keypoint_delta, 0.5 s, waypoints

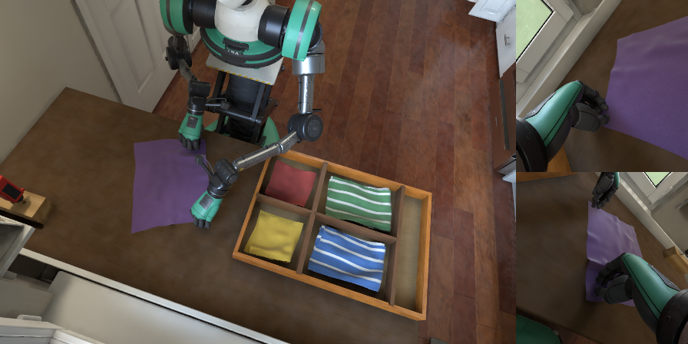R -159 1019 657, 0 100 1, -28 1 -96, 6, tips 15 36 124, 21 57 125, 4 57 125, -13 58 121, -27 60 109. L -113 1019 373, 1 100 1, 66 -1 75, 7, tips 15 -36 125, 21 -58 125, 4 -58 125, -13 -58 122, -28 -60 109. Base. Camera 1764, 6 88 47, 100 -7 0

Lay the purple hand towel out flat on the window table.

R537502488505501503496501497t502500501i500500500m500500500r500500500l500500500 L501503480506499502495499500t500500499i499499500m500501500r500501500l500500500 B500500500
